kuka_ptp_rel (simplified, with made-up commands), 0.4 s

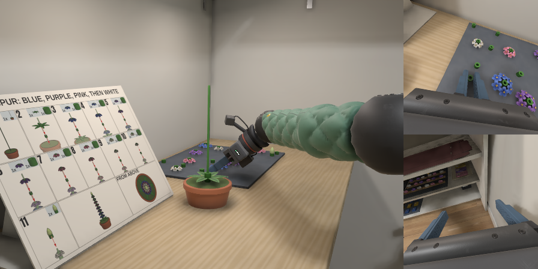R joints -35 -1 0 142 1 -50 -1, 454 -242 565, 84 0 -54, 0 -100 0, 110. L joints 85 41 -95 97 35 -67 -100, 967 212 784, 76 14 -64, 18 -98 0, 13. Torso joints 480. Base. Camera 492 1173 1082, 46 -87 -18, -88 -47 1

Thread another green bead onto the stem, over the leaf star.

L: PTP_REL {A1 2.69, A2 0.85, A3 1.59, A4 1.56, A5 3.11, A6 -3.02, A7 -1.57}
L: GRIP(9.9)
